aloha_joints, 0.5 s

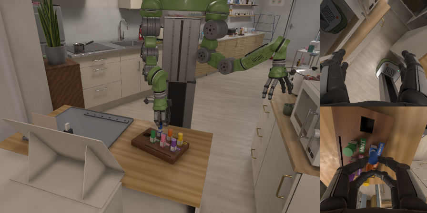R joints -10 0 49 63 136 138 -23, 531 -83 112, 3 16 -99, -95 30 2, 17, tips 18 -17 147, 18 16 146, -18 6 144, -18 -5 144. L joints 45 -15 81 62 70 -159 141, 391 510 253, 15 15 -98, 46 -89 -6, 126, tips 18 74 147, 18 -74 147, -18 -74 147, -18 74 147. Torso joints 807. Base. Camera 1491 -75 672, -90 -3 -43, -5 100 4
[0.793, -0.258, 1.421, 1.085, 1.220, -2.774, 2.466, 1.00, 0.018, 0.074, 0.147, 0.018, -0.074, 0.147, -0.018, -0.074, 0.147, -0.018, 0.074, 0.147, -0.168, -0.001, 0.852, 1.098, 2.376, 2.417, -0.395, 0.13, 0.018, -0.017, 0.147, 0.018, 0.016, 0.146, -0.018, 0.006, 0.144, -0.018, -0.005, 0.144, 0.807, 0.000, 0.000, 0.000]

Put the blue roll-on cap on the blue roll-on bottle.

[0.792, -0.257, 1.420, 1.085, 1.219, -2.774, 2.467, 1.00, 0.018, 0.074, 0.147, 0.018, -0.074, 0.147, -0.018, -0.074, 0.147, -0.018, 0.074, 0.147, -0.167, 0.005, 0.801, 1.126, 2.411, 2.364, -0.295, 0.01, 0.018, -0.005, 0.143, 0.018, -0.001, 0.139, -0.018, -0.003, 0.140, -0.018, 0.003, 0.140, 0.807, 0.000, 0.000, 0.000]
